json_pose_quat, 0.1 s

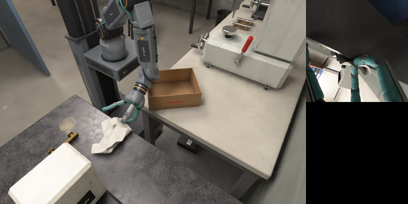R 445 -343 99, 9 -88 -47, 99 11 0, 71, tips 0 -115 124, 6 -2 133, -9 -3 133. Camera 866 -655 771, -43 53 -73, 80 60 -3
{"arm": {"position": [0.445, -0.343, 0.099], "rotation": [0.382, 0.574, 0.638, -0.344], "gripper": 0.071, "thumb": [0.000, -0.115, 0.124], "index": [0.006, -0.002, 0.133], "middle": [-0.009, -0.003, 0.133]}}

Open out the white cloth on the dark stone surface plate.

{"arm": {"position": [0.445, -0.347, 0.124], "rotation": [0.379, 0.574, 0.640, -0.343], "index": [-0.008, -0.004, 0.123], "middle": [0.005, -0.003, 0.124]}}
